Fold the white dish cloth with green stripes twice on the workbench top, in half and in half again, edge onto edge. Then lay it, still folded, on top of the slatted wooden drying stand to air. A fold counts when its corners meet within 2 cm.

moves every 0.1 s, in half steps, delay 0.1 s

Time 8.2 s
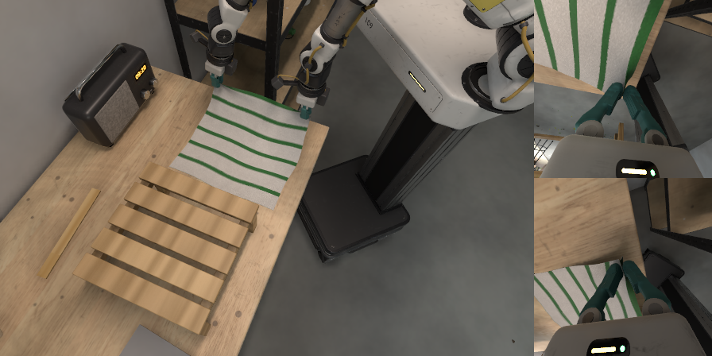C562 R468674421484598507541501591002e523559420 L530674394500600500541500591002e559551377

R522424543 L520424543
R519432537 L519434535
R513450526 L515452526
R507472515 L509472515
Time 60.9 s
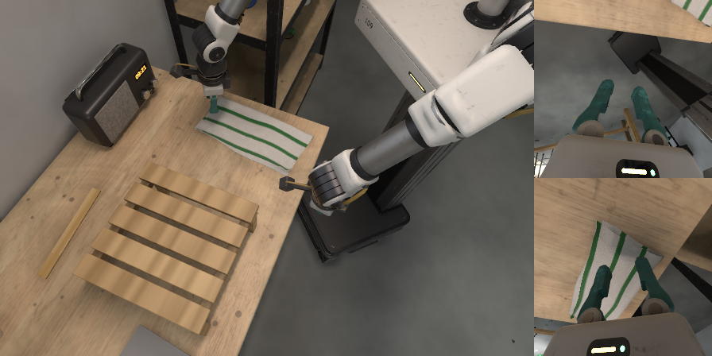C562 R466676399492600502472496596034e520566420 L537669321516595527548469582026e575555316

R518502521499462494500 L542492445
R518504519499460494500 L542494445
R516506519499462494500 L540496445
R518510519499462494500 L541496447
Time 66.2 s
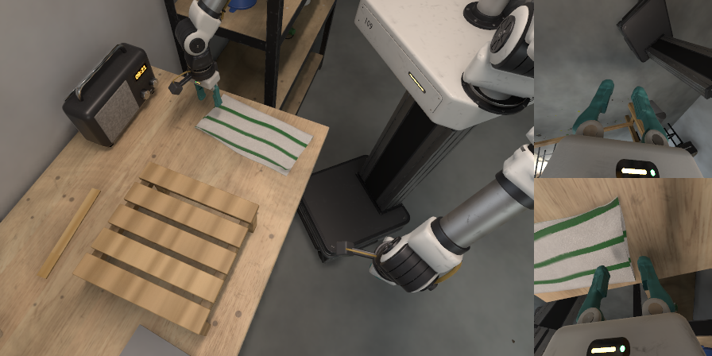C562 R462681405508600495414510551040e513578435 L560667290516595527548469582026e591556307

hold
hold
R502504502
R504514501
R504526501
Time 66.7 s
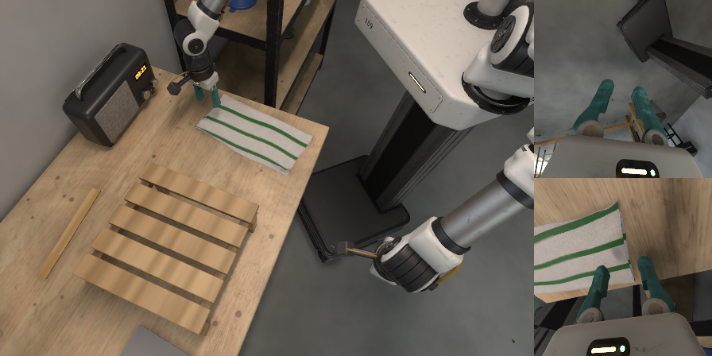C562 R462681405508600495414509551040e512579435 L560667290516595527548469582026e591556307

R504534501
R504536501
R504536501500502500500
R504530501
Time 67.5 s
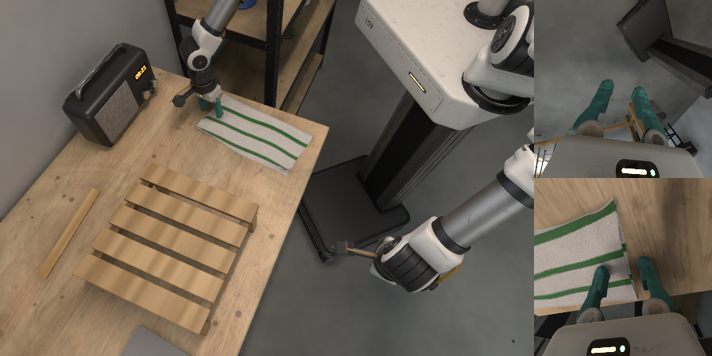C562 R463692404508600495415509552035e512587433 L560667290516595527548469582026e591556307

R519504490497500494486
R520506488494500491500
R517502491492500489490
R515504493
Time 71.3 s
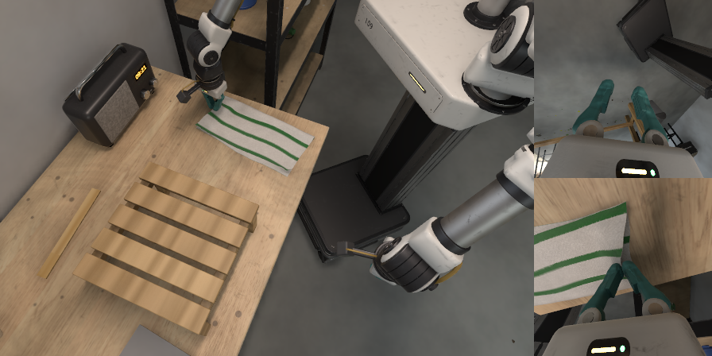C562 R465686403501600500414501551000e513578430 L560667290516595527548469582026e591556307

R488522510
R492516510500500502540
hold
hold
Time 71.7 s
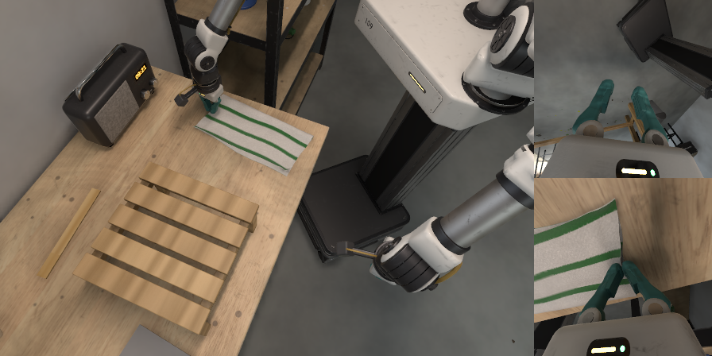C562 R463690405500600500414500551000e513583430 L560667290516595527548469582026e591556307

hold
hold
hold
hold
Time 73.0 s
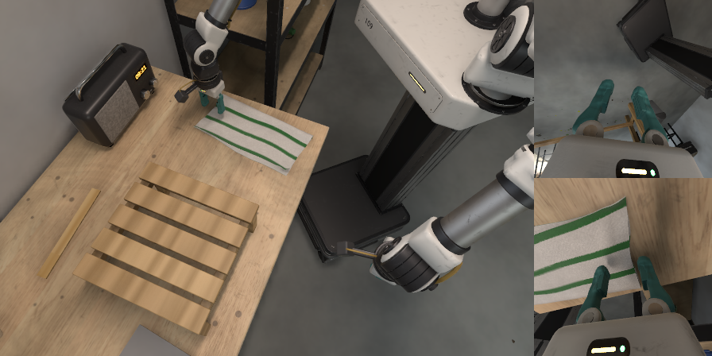C562 R465686404503600498414504551040e513579432 L560667290516595527548469582026e591556307

R500512502
R499522504
R497528505498502500500
R499526504
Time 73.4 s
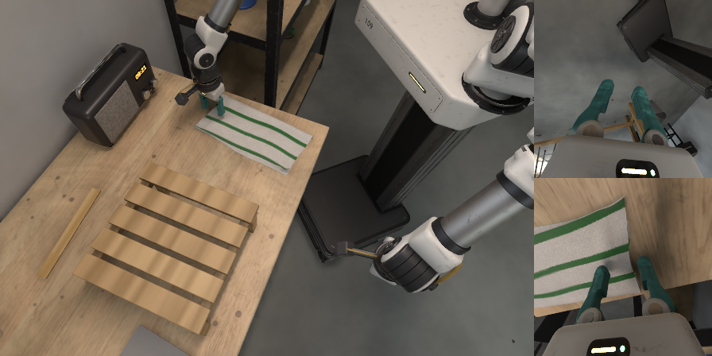C562 R464690404504600498414504551040e512583431 L560667290516595527548469582026e591556307

R499518504500500500490
R504508501500500500500
R509506496500500498481
R513508493497500496500
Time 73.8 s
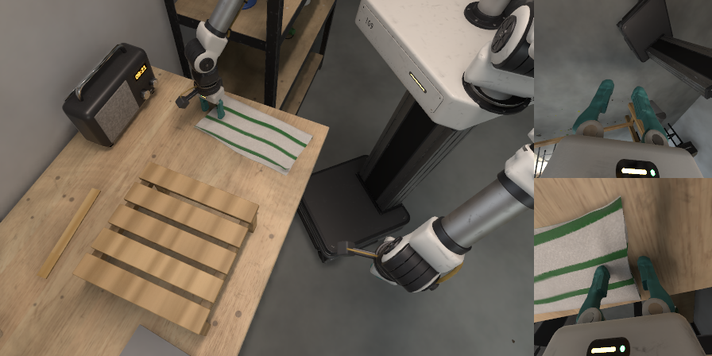C562 R464692404504600498415504552030e512585431 L560667290516595527548469582026e591556307

R520508490497500494480
R522508490495500495500
R519506492495500495495
R513506495497500494495
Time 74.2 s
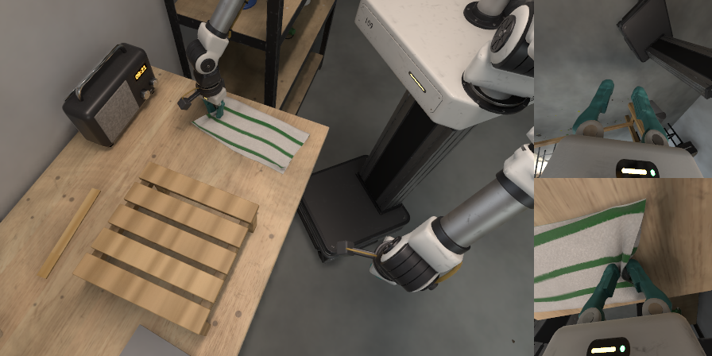C562 R467693402507600495415508552003e512585432 L560667290516595527548469582026e591556307

hold
hold
hold
R504504501
hold
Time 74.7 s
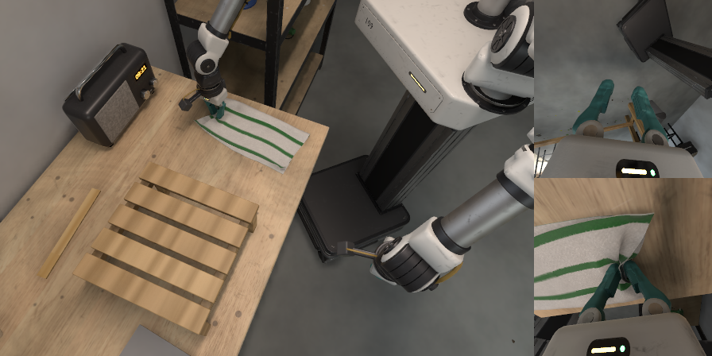C562 R467693402508600495415510552003e512585432 L560667290516595527548469582026e591556307

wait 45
R504498501
R506488501502500502500
R508472498503500506500
R510458498506500509500
R510450498506500509500
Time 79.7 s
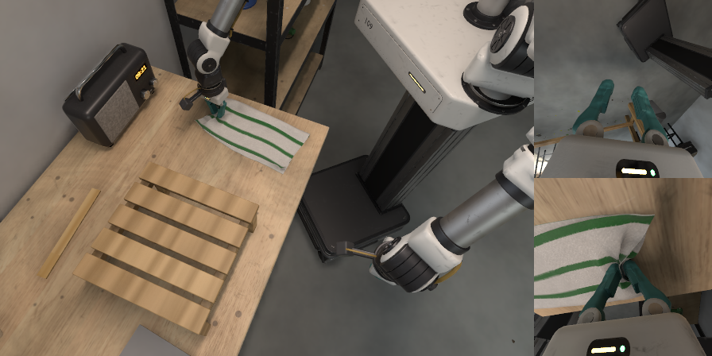C562 R468689402506600496415507552003e513579431 L560667290516595527548469582026e591556307

R508452498505500507500
R506462499503500506500
R504474499503500504500
R502486502
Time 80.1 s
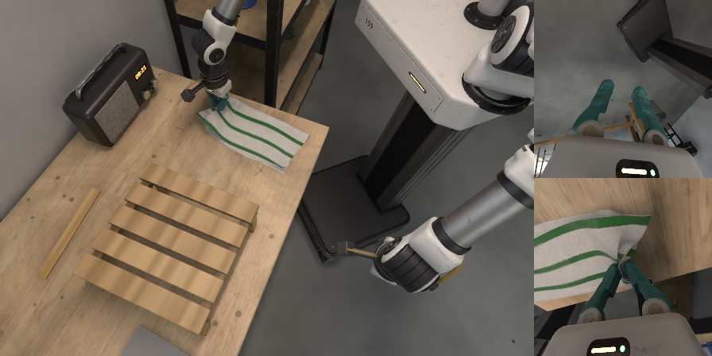C562 R470681401500600499415501552003e516571429 L560667290516595527548469582026e591556307

hold
hold
hold
hold
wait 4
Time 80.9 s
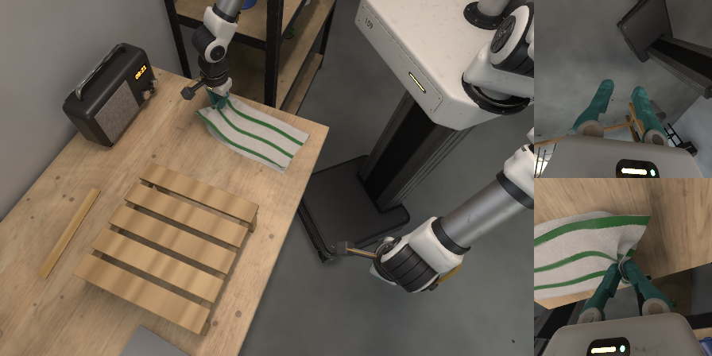C562 R470680401500600500415500552003e516570429 L560667290516595527548469582026e591556307

R502498502500500502500
R506490499503500506500
R513478493506500511500
R524460487512500520500
R532446484517500527500
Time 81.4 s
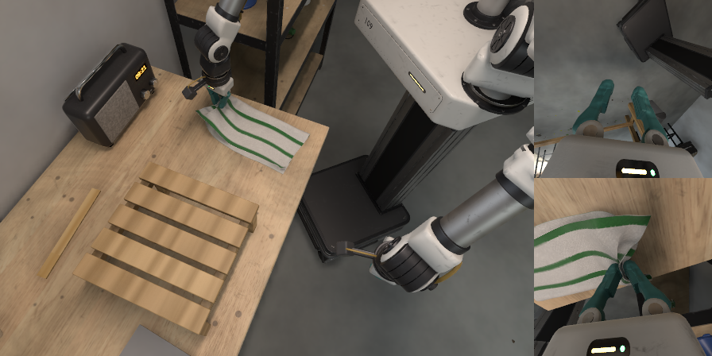C562 R471677400495600503415494552003e519564424 L560667290516595527548469582026e591556307

R537436479521500533500
R539436478523500534500
R544442475523500534500
R548454473523502534500
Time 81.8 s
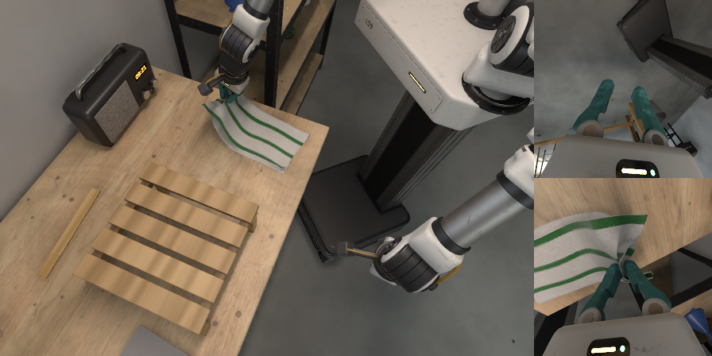C562 R478665396473595516419468549003e537552408 L560667290516595527548469582026e591556307

R555474469523502534500e603502409
R561494466525502536500e603524409
R564512463525502536500e603548411
R566524463523504534500
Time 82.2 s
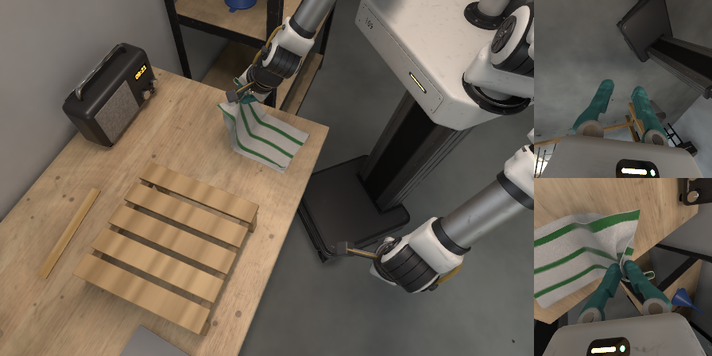C562 R489661389452582530430443543003e557555390 L560667290516595527548469582026e590556307

R566538463521502533500
R565546465518502529500
R561552468515502524500
R556554471512502518500
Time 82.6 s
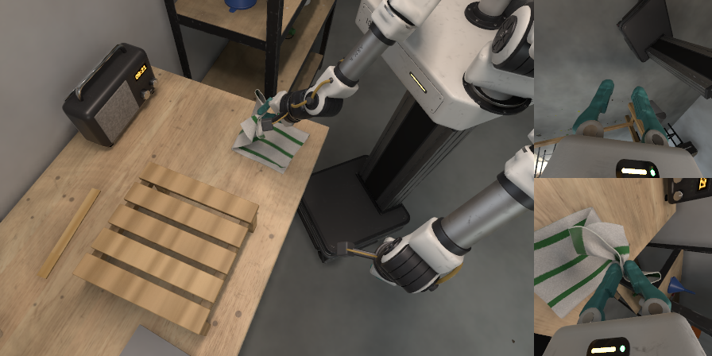C562 R503669381437566541445424535003e573570379 L560667290516595527548469582026e590556307

R552554474509500513500
R548552475505500507500
R545548477503500504500
R539542480
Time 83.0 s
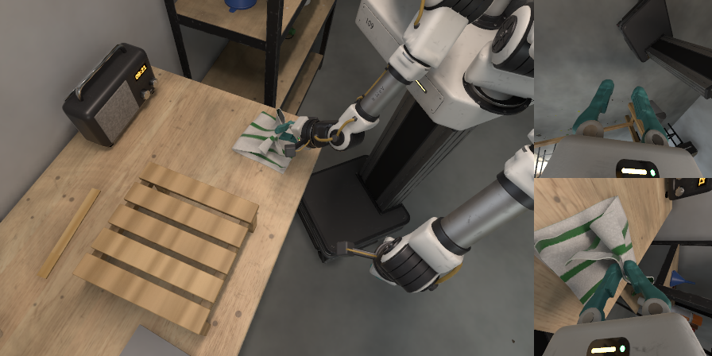C562 R513680375432558545452418531003e579583377 L560667290516595527548469582026e590556307

R530530486
R519518492
R510508498
hold
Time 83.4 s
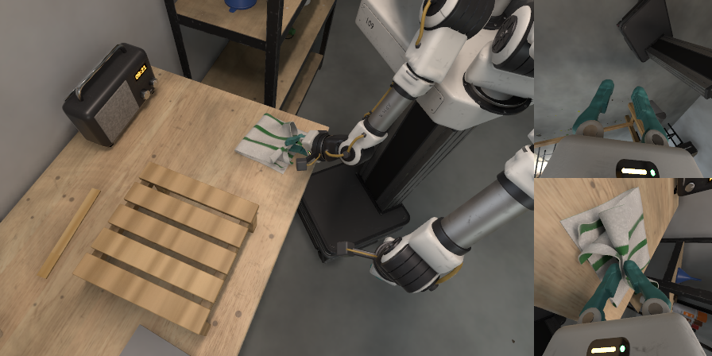C562 R518686372432557545452418531003e580587376 L560667290516595527548469582026e590556307

hold
R500498502
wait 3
R500498502500500502500
hold
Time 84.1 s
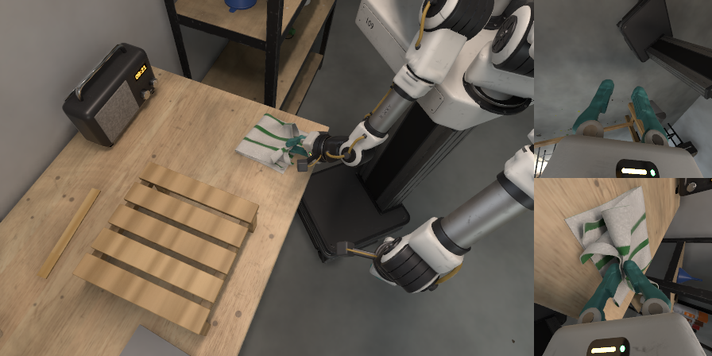C562 R518686372431557545452418531003e580587376 L560667290516595527548469582026e590556307

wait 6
R503498504500500500533
hold
hold
R500498502
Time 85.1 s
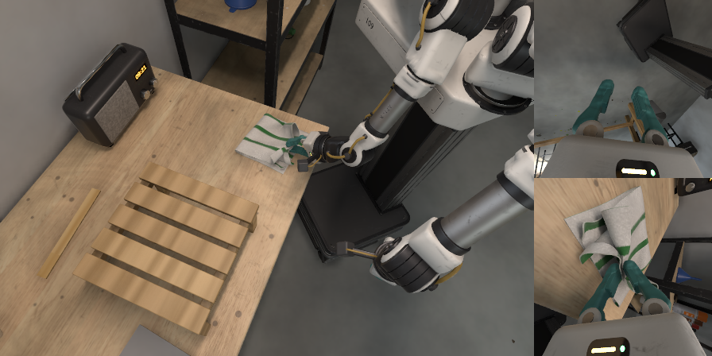C562 R518686372431557545452418531015e580588376 L560667290516595527548469582026e590556307

hold
hold
hold
hold
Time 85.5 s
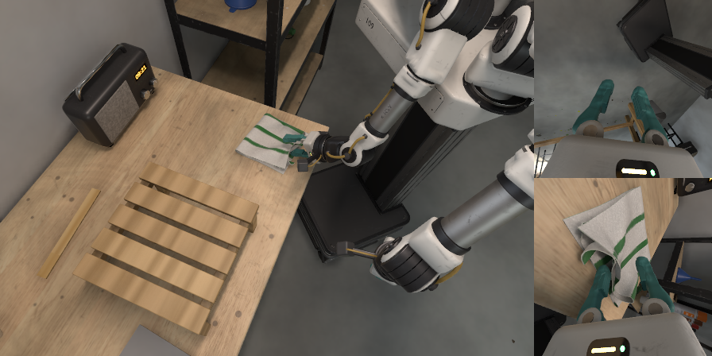C562 R518686372431557545452418531035e580588376 L560667290516595527548469582026e590556307

R506494499
R511486496
R520474490e519480503
R528464485498500498500e527474503
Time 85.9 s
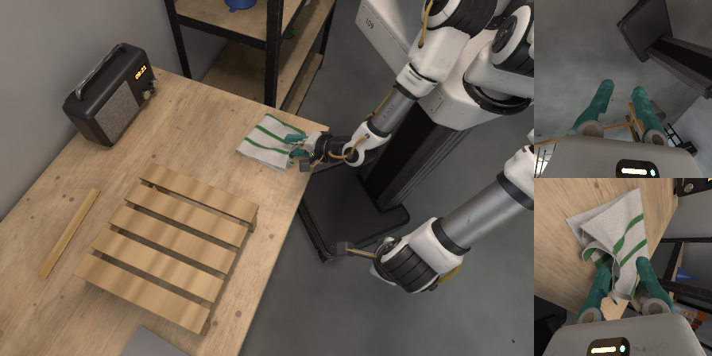C562 R520684371431557545452418531036e582585376 L560667290516595527548469582026e590556307

R530456484495500493500e522456506
R526452487491500487500
R520450488488500482500
R517450491486502478500
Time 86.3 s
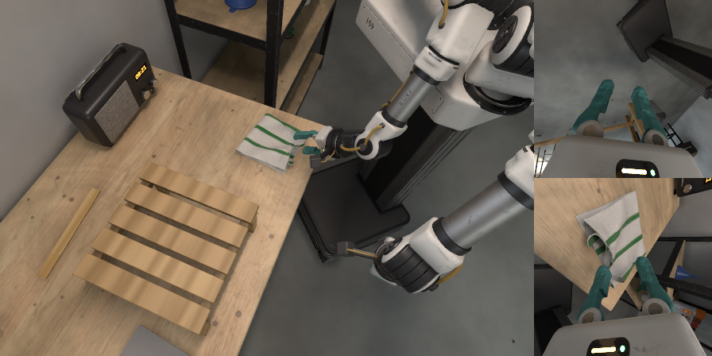C562 R525675367436565541445424535036e584574378 L560667290516595527548469582026e590556307

R511460496486502480500
R508472498491500485500
R504486499495500493500
R504494499
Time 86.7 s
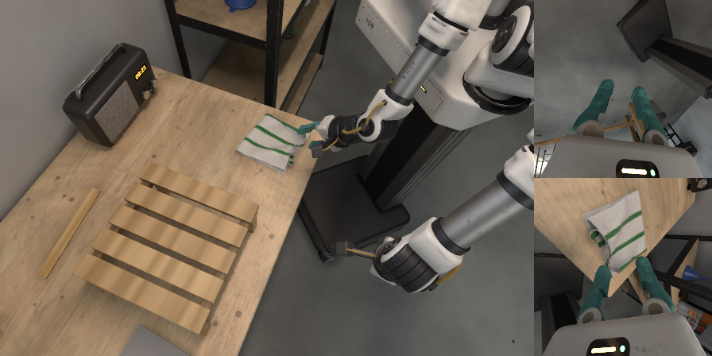C562 R527669366444574536438433540036e581564382 L560667290516595527548469582026e590556307

hold
hold
hold
R499510504505496505508
R497518505508494511500
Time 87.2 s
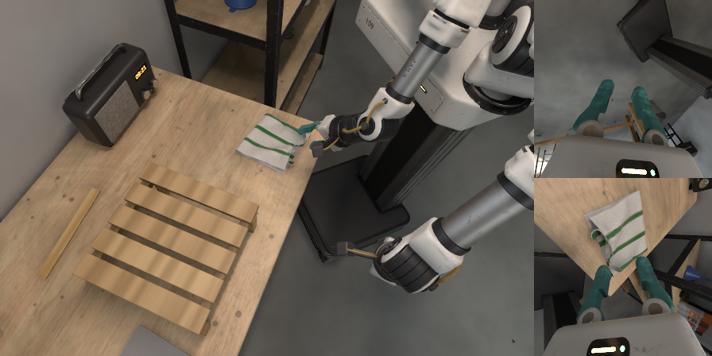C562 R527669366443574536438433540036e582565381 L560667290516595527548469582026e590556307

R498514502506494509500e504524491
Re485502499
R501506504501496506512
R497524505507490517500
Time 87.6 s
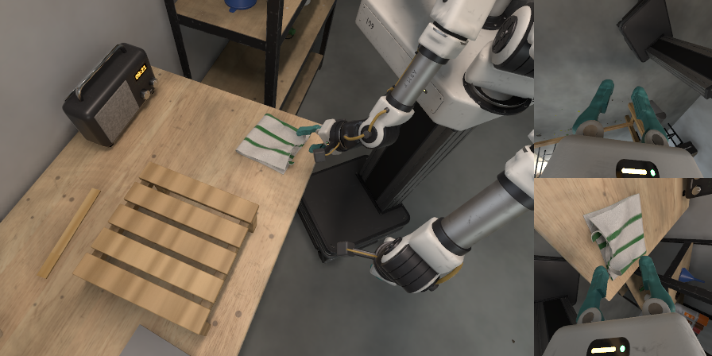C562 R527671366438570537440428536048e582568380 L560667290516595527548469582026e590556307

R493540503513484526500
R489544504515482526500e521580484
R483540507510484520500e504564489
R474532513504486511500
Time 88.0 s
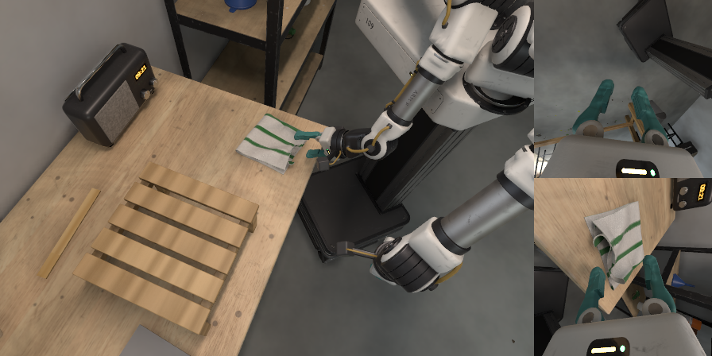C562 R525679367425556536449417523054e586582377 L560667290516595527548469582026e590556307

R468522514501486504500
R467510510500486500500
R472502505500490500500
R475500499500492500500
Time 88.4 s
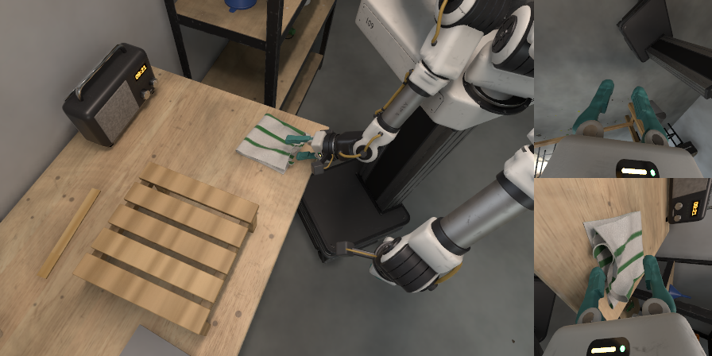C562 R518683368420553529450415518054e586585377 L560667290516595527548469582026e590556307

R474498493
R475498488
R477498486
R479496484
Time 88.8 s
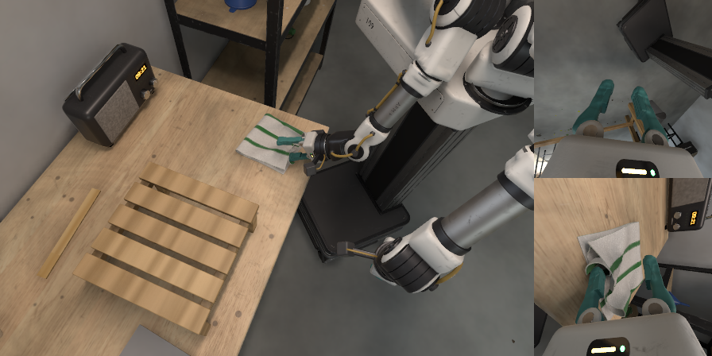C562 R513683366420553528450415517054e583587376 L560667290516595527548469582026e590556307

R480494481
R482494481
R482496481
R482496479
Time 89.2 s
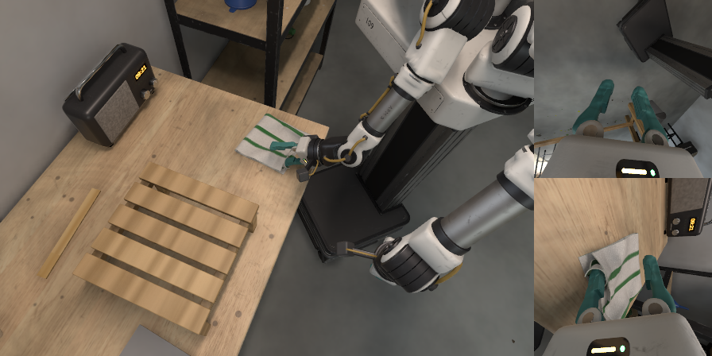C562 R509683362420553528450415516054e579588376 L560667290516595527548469582026e590556307

R484496479
R486496478
R486496478e492514500
R485496476e496520501 Le498502500
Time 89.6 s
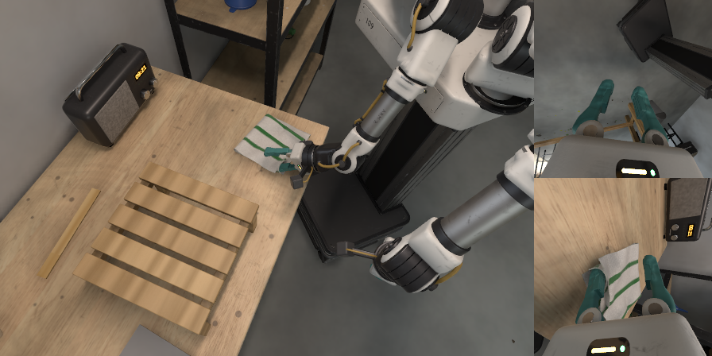C562 R505682357420553528450415517054e576590376 L560667290516595527548469582026e590556307

R487498472e494522501
R490498471e492520502
R494492471498500498500e494512501
R507484470497500493500e496492501
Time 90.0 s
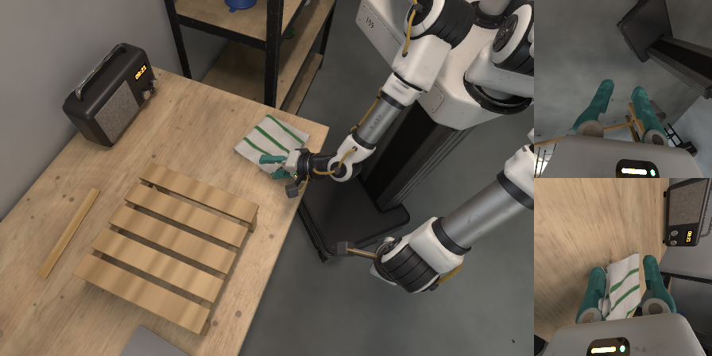C562 R503682351420553528450415517054e575594376 L560667290516595527548469582026e590556307

R517474470494500489500
R520476478496498489500
R516480487497498493500
hold
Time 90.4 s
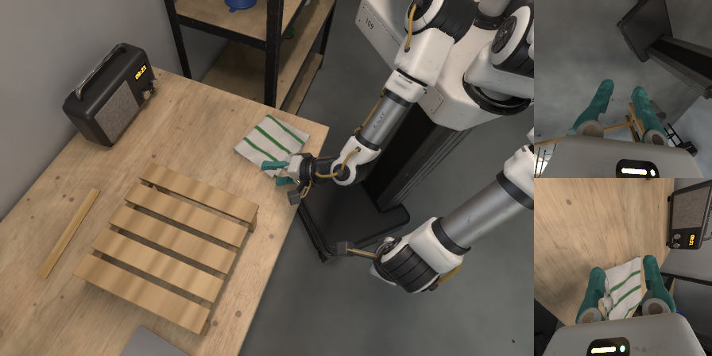C562 R506678345424559526444419518054e575588376 L560667290516595527548469582026e590556307

hold
R500498502
hold
hold
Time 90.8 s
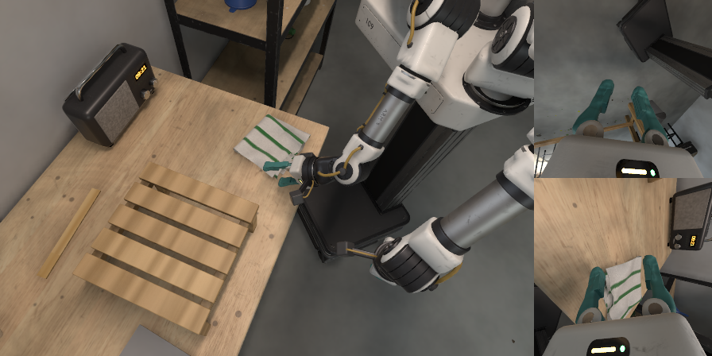C562 R506677345424560525443420519054e575588376 L560667290516595527548469582026e590556307

R508488500
R518476499
R521460502498504498500 L499500515496500503500
R514448510493508495500 L493502530493502505500
R489446529486514490500 L485504558489504508500
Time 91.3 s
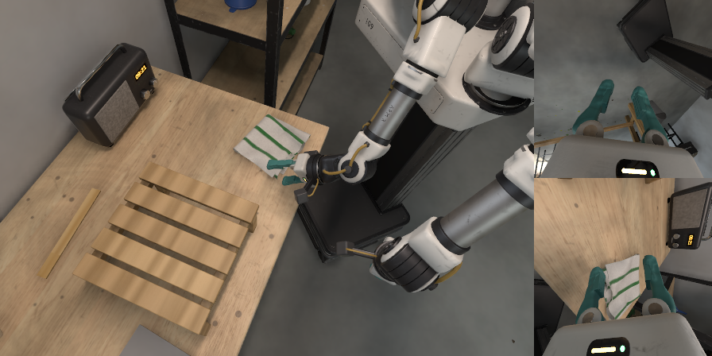C562 R509672344425561526443421521054e577581377 L560667291515596525549471582026e590554308

R460454548479518488500 L475508580484506513500
R439462565475522486500 L468510598481508516500
R432464570473524485500 L467510602479508516500
R432466570470524483500 L467510604479508518500
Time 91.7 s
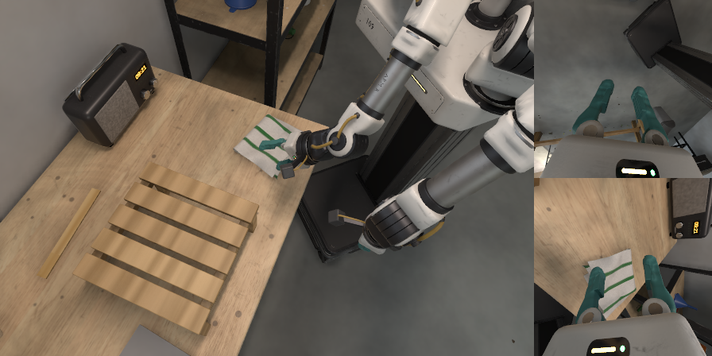C562 R500663354434571525440430539054e569567381 L554670307507599514554485582026e583548317

R432466568472524483500 L469510604479508518500
R432466568473524485500 L467510606479508518500
R430466568473524485500 L468510608477508519500
R430470568470524483500 L466510608477510517500
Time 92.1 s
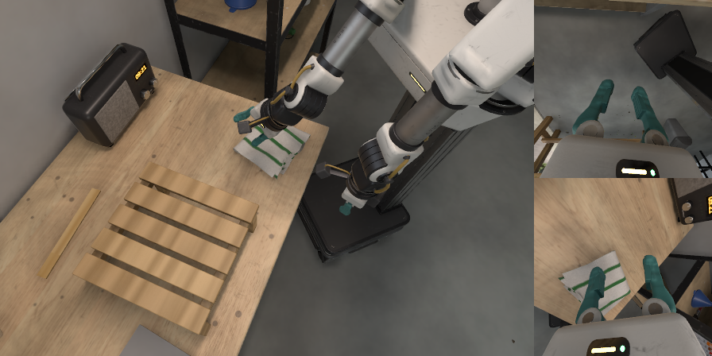C562 R486657367446582520442447562054e556556390 L547672328495600499559504580026e567545339

R430472570470524483500 L465510606477510517500
R430476570472524483500 L465510606477510519500
R432478568473524485500 L467510604477508519500
R431482566473524485500 L469510604477508519500
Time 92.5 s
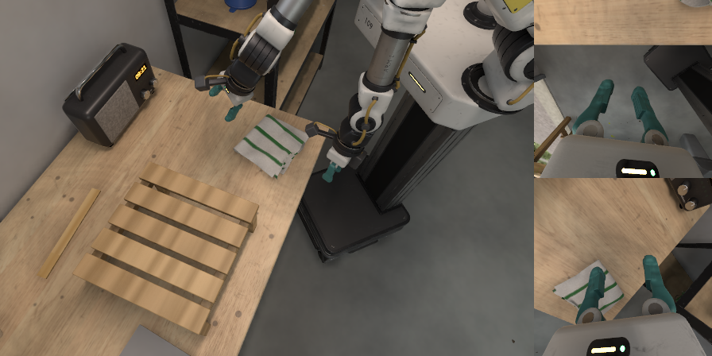C562 R471652381460591511449468579054e540550405 L540675349483597484563523574026e561549377

R431482564471522485500 L467510606477510519500
R435482563471522485500 L467510604477510517500
R438482561473520485500 L470512597479508516503
R450486548479516488500 L478510577484506513503
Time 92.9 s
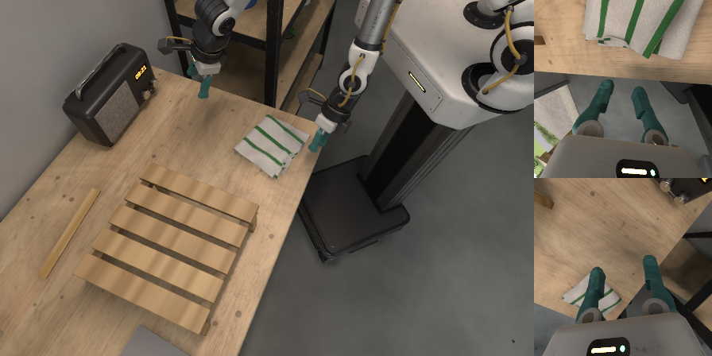C562 R457649394470595498460489591054e528551422 L532677370470591471563542565026e574560409

R465490531486512490500 L486506556488504510503
R484496513491506496500 L495504527493502505503
R496498503 L500502508
hold
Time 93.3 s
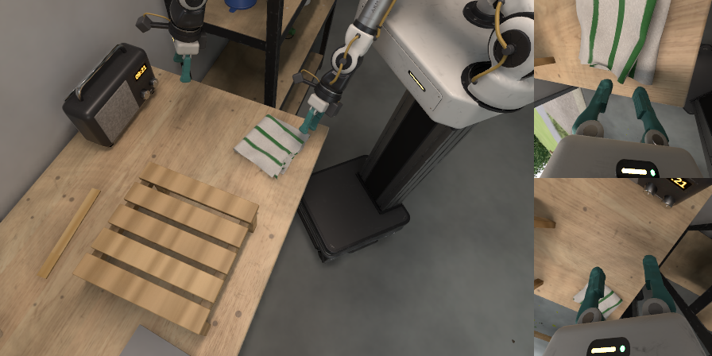C562 R450647400476597491466500594054e524553427 L529678380464587465562550561029e583566417

hold
hold
hold
hold
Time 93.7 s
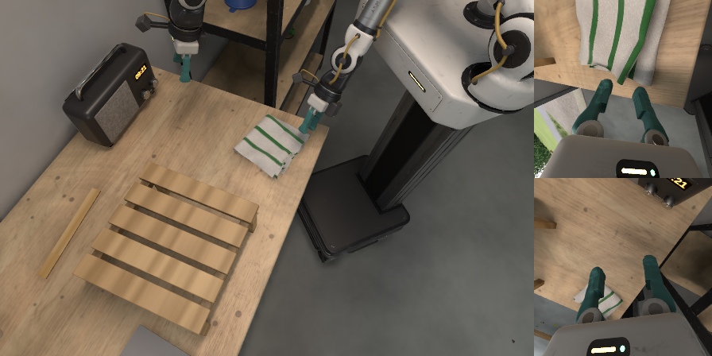C562 R450647400475597491466500594054e524553428 L529678380464587465562550561029e583566418

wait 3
R503496495 L504498497
R505496495 L503498495
hold
R504498497 L504500497
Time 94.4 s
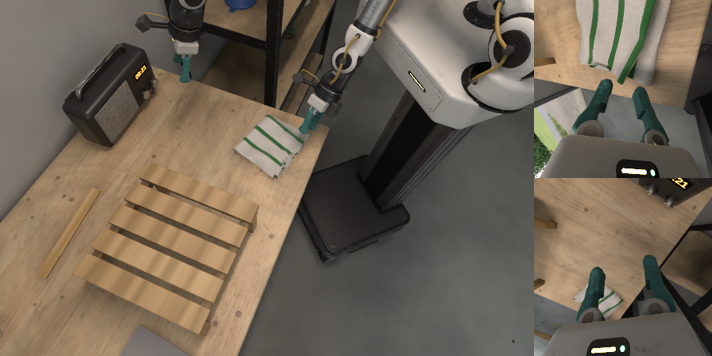C562 R450647399475597491466500594054e525553427 L529678379464587465562550561029e582566417

hold
hold
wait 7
L499504496
L497512493e482508493
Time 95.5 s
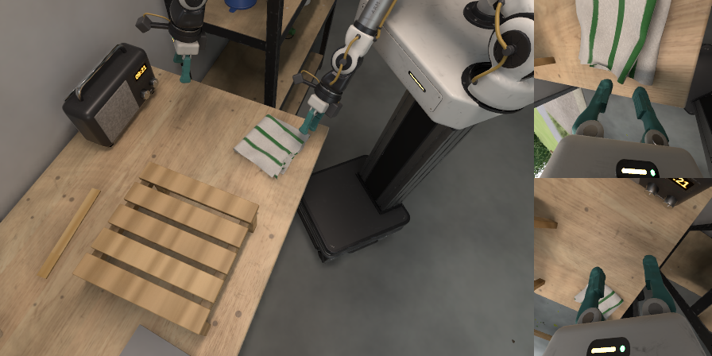C562 R450647399475597491466500594054e525553427 L529678379464587465562550561029e582566417

L492520489e469514488
L490526488e460516483
L487530484
L489530486
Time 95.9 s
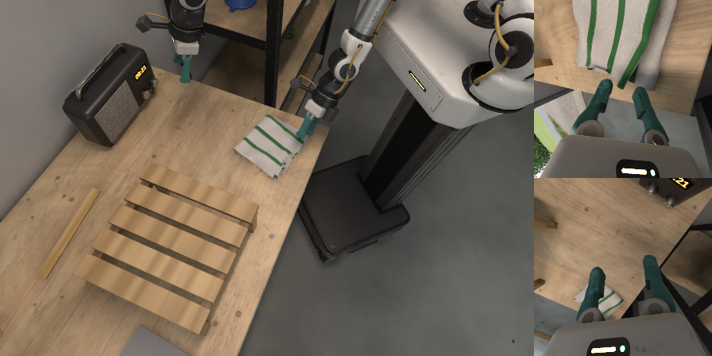C562 R450647399475597491466500594054e524553427 L527683377464587465562550561029e575569415

L492524489
L495516493
L499508494
hold
